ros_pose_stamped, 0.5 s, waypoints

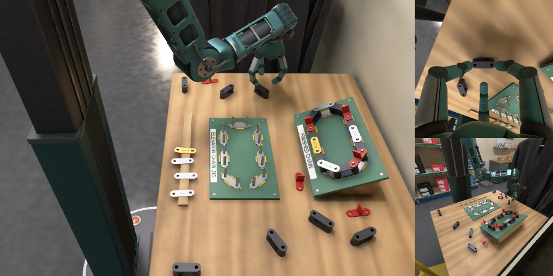R 409 272 68, 0 -1 -100, 10 -100 0, 50, tips 0 -33 152, 29 17 152, -29 17 153. Base. Camera 177 -681 752, 4 71 -70, 100 -5 1
pose: {position: {x: 0.4094, y: 0.2724, z: 0.0684}, orientation: {x: 0.999, y: 0.050, z: -0.002, w: 0.003}}
gripper: {position: 0.0498}
thumb: {thumb_x: 0.0000, thumb_y: -0.0331, thumb_z: 0.1524}
index: {index_x: 0.0288, index_y: 0.0166, index_z: 0.1524}
middle: {middle_x: -0.0288, middle_y: 0.0166, middle_z: 0.1526}
base: {forward: 0.0000, left: 0.0000, turn_left: 0.000}

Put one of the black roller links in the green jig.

pose: {position: {x: 0.4120, y: 0.2758, z: 0.0294}, orientation: {x: 0.998, y: 0.056, z: -0.001, w: -0.004}}
gripper: {position: 0.0495}
thumb: {thumb_x: 0.0000, thumb_y: -0.0326, thumb_z: 0.1524}
index: {index_x: 0.0288, index_y: 0.0167, index_z: 0.1523}
middle: {middle_x: -0.0281, middle_y: 0.0169, middle_z: 0.1526}
base: {forward: 0.0001, left: 0.0000, turn_left: 0.000}
